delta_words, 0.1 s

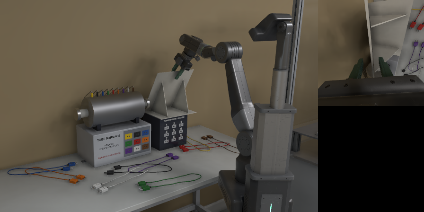R 98 347 2052, -48 84 23, 51 49 -71, 40. Base. Camera 781, 0 25 97, 100 -1 0

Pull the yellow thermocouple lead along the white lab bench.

R right 3 up 9 near 5 B500500500
